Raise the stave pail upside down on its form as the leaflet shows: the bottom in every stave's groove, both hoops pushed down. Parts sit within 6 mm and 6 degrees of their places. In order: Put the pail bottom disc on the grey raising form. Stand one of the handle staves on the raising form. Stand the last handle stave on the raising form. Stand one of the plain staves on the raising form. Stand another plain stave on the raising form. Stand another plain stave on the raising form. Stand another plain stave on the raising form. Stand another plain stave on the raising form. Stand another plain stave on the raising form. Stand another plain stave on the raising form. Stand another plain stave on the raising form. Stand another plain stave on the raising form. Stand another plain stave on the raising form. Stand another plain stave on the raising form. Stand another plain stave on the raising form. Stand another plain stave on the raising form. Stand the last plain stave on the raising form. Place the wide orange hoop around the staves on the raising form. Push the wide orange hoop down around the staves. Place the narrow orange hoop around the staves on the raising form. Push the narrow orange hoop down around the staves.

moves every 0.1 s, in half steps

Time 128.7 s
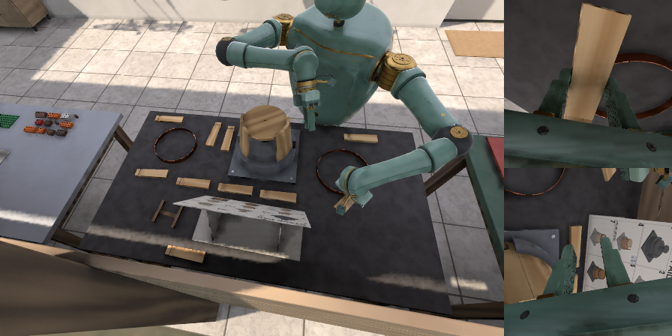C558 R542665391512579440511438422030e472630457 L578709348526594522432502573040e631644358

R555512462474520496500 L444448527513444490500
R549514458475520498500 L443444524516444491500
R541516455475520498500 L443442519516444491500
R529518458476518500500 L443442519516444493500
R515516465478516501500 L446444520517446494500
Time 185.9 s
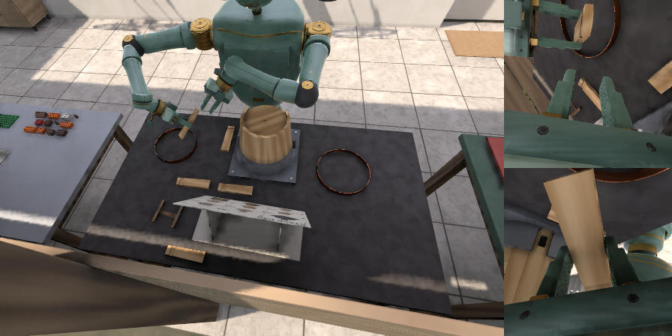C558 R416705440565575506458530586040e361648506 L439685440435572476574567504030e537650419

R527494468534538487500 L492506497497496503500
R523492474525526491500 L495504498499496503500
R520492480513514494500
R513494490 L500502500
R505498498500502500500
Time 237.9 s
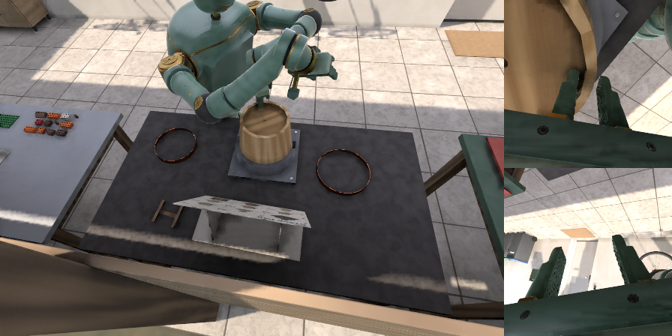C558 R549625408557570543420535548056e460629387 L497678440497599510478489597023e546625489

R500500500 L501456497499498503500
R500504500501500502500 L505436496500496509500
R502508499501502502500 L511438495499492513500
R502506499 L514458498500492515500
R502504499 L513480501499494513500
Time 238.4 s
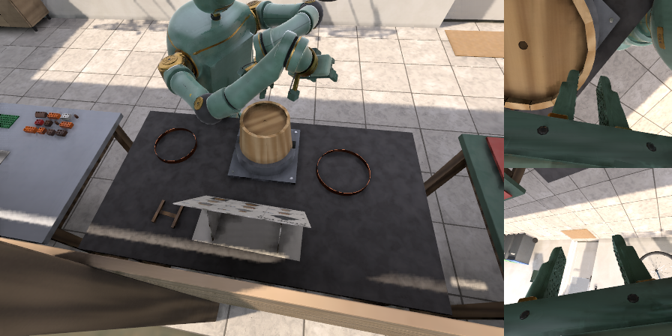C558 R549626407556571543420534549056e460630387 L499664439488599510474487596023e548620492

R500500500 L507492501499496507500
hold
hold
hold
hold
hold
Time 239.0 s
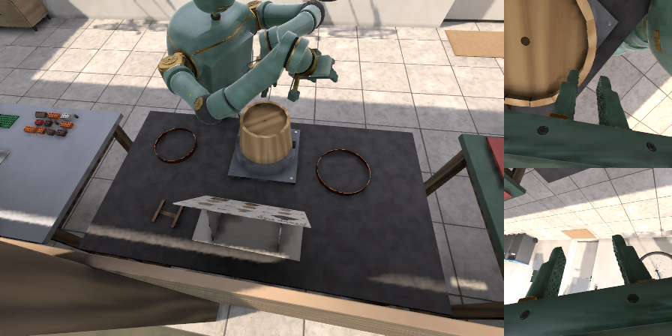C558 R549626407556571543420534549056e460630387 L500664439484598509473487595023e549620493

B499501495
B496504484
B493507472
B491510462
B489513452
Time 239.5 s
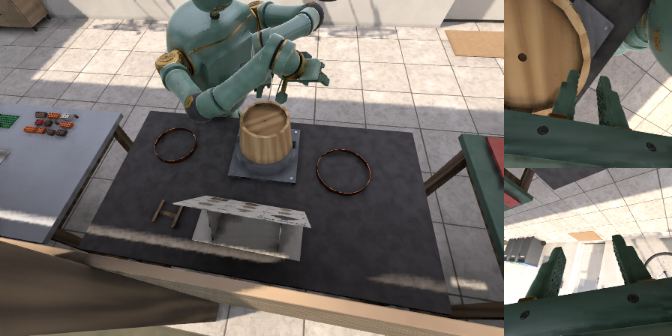C558 R540626403559571538424534555056e450630390 L494664438485598510480487597023e547620489

B487516443
B486518436
B485520429
B483521424
B483521423
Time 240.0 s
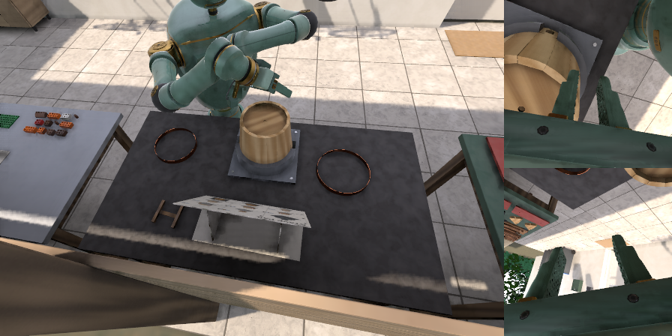C558 R511626394567571522440534572056e421630404 L476664440488598514505487599023e539620475

B483521422
B483521423
B483521426
B484519431
B486517436
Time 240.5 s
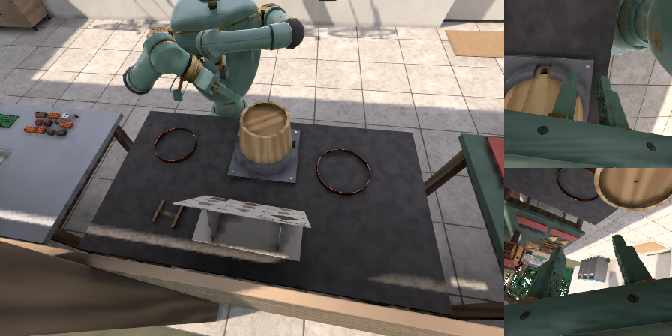C558 R476626393571571502463534586056e392630428 L455664447492598516533487594023e526620463

B488515444
B489513453
B491510463
B494507474
L500500500 B497504485
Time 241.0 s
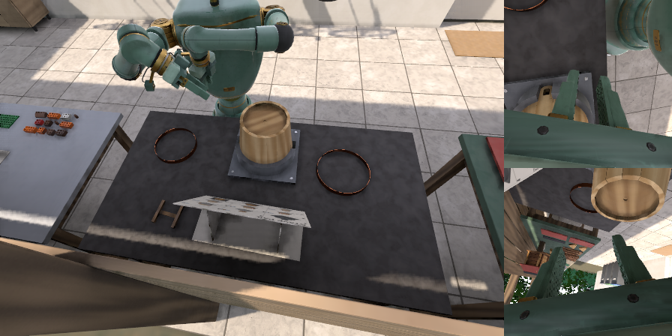C558 R457626397570571491477535591056e379630445 L445663454495598517547487587023e517620458

hold
hold
hold
hold
L521508497500498500507
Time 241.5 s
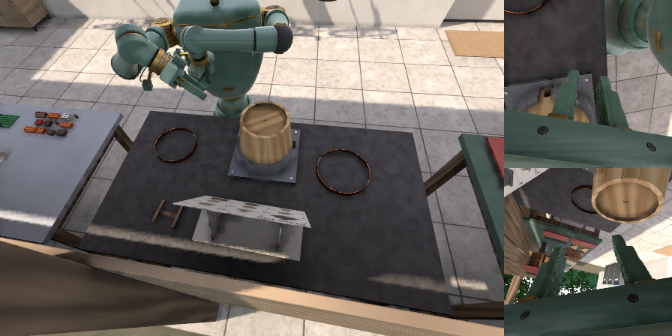C558 R456626397570571490478534591056e379630446 L444664454495598517548487587023e517620458

L542518492500494500500
L570524495499484498500
L590526501498478496500
L600524507498476496500
R501500502 L602522511499474498500
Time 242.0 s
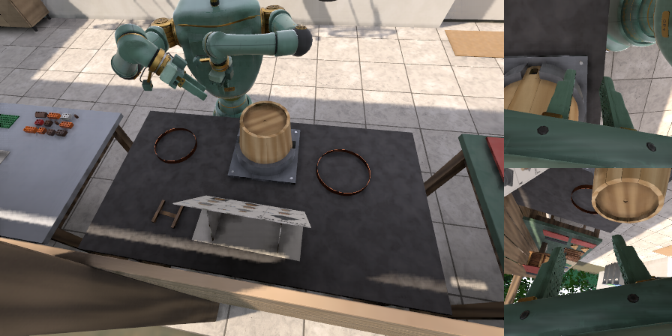C558 R456626397570571490478534591056e379630446 L464670453494599515534488593030e537625460

L601522515499474498500
L601520515500476496500
L601520514500478496500
L601522509500478496500
R500500500501500502500 L600524503500478496500
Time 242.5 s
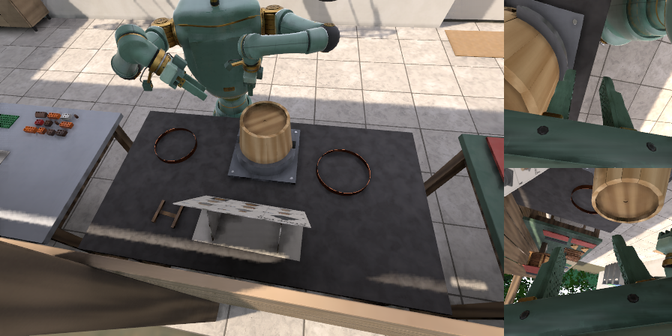C558 R456626397570571490478534591056e379630446 L491676457493599513512488598030e563630472

L600526498501478497500
L601528489499478498500
L597530482498478496500
R500500500 L594534475500478496500
L592538469500478496500
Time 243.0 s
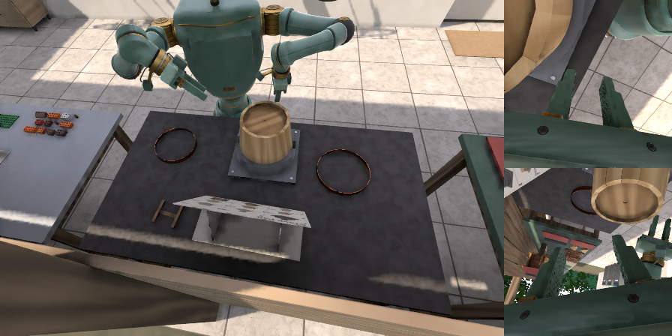C558 R456626397569571491478534591056e379630446 L518685453492599512491488599030e580635490

L590540461500478496500
R500500500501502502500 L585540455498480496500
L581542450499480498500
L578546445500480496500
L574548440500480496500
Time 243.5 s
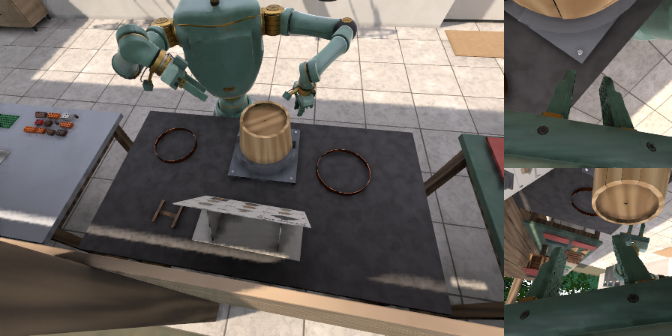C558 R456627397569572490478533592056e380630446 L540696441492599511472487595030e584640496

L570550437498480496500
L565550435498480496500
L563550432498478496500
L558552430498478496500
L555556429498476496500
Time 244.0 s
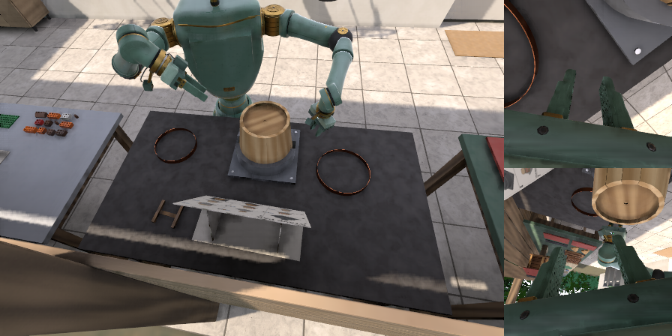C558 R456627397569572490478533592056e380630446 L558711424492599510453487588030e579646488

L547560430498474496500
L542558437498474496500
L528548455498478496500
L514534474498484496500
L505516487
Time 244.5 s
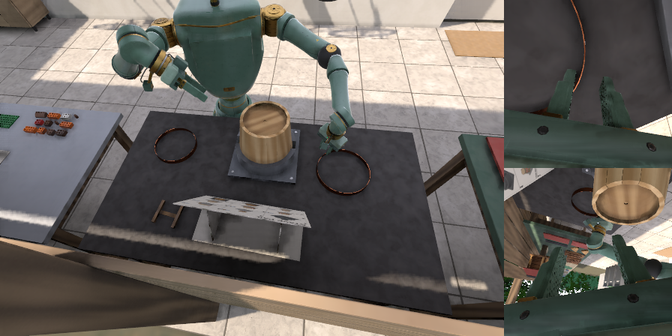C558 R456627396569572490478533592056e380630446 L568725410492599509436488576030e568653476

hold
R501500502
L500500500
L500500500500498500500
hold
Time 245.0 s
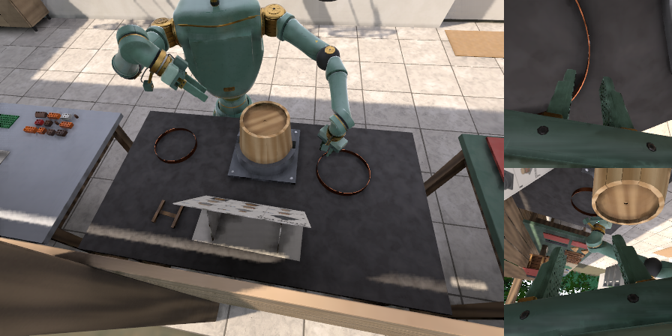C558 R456627397569572490478533592056e380630446 L568725410493599509435489575030e567654475

hold
R497498503
hold
hold
hold
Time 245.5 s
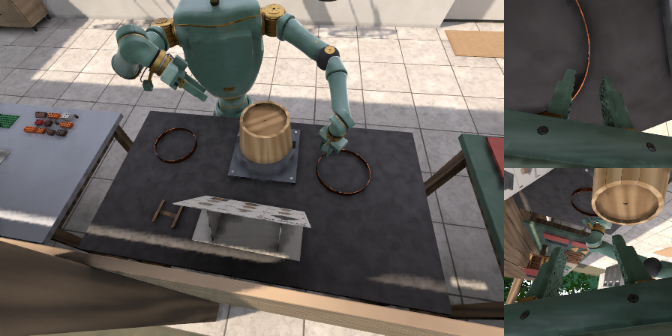C558 R456627397569572490478533592056e379630446 L568725410493599509435488575030e567654475

L499510503
L497520503
L497528503500502500500
L497530503
L499528503
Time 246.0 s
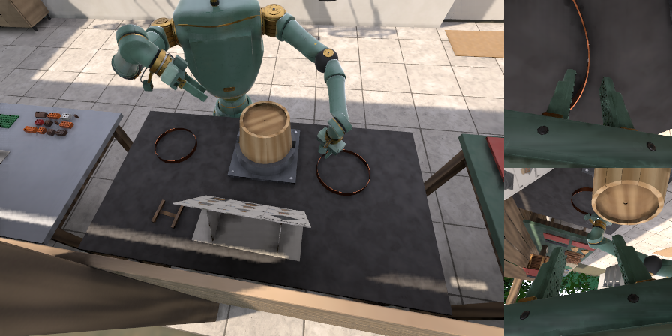C558 R456627397569572490478533592056e379630446 L567731410493599509436488576030e566657475

L501522502
L500514500
L498506501
L498502501
hold
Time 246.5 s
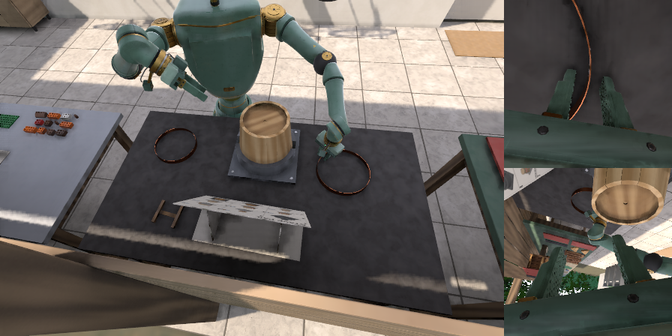C558 R456627397569572490478533592056e379630446 L567735410493599509435488576030e565659474

hold
hold
L501498502498500501470
hold
hold
L498500501
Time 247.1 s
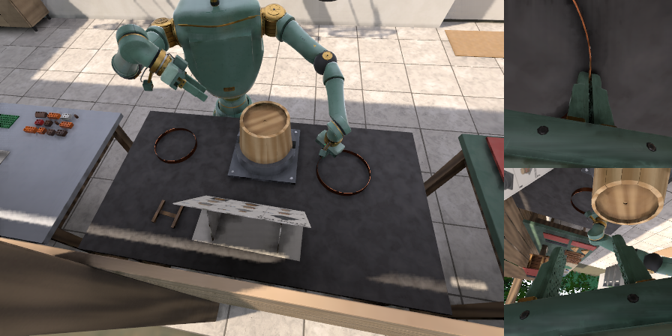C558 R456627397569572490478533592056e379630446 L567735410492599508436489576002e565659475

L498492501
L498478501
R502506505493494503480 L500468500
R505518515480486509500 L503470501
R508528523469480514500 L501466502500506500500
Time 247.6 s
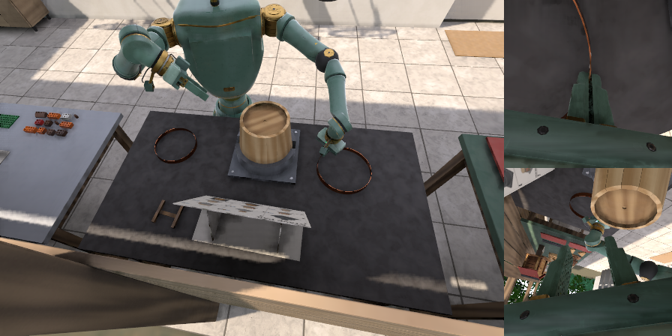C558 R457629398567573489472539588036e379631446 L567730410492599509435488576002e567656475

R511534524463474519500 L499452503499516503500
R513536523457470522500 L497442503499522503500
R515536524454470521500 L496438506499524503500
R514536522456470520500 L494436507500524504500
R513536523459468521500 L494436507500522504500
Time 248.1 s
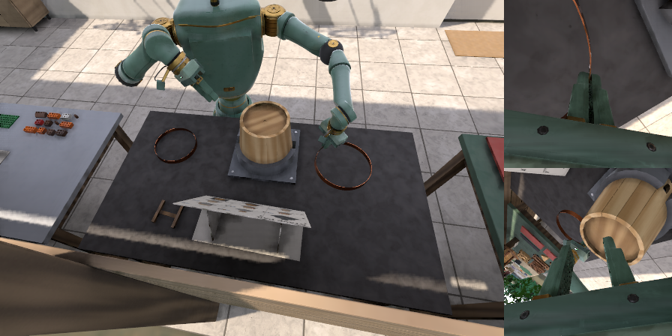C558 R460639404558578475443560556036e377638446 L566715411491599510452487587002e570648477

R515534524460466523500 L493438508500520504500
R515534524460466523500e512530497 L491438509497522503500
R514532522460466523500 L489438509497522503500
R514532522460466523500 L488438512499520503500
R514532522461466524500 L485438511499520503500
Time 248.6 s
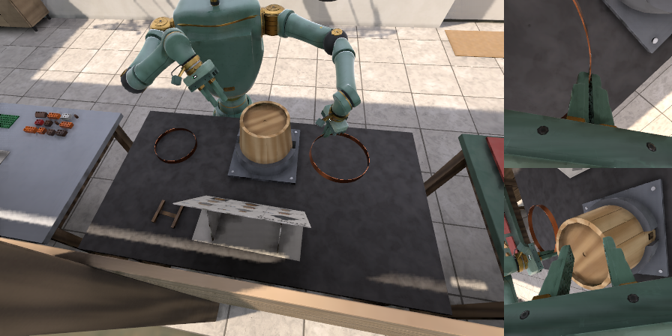C558 R465648409551577462419558510036e379646445 L564699414489599511471486595002e573639480

R514530520462464524500 L483440512499522503500
R512528521462464524500 L482442515498522501500
R512528521461464524500 L479442516498522501500
R510524522462464524500 L477442517498522501500
R509522520462464524500 L475444518498522501500
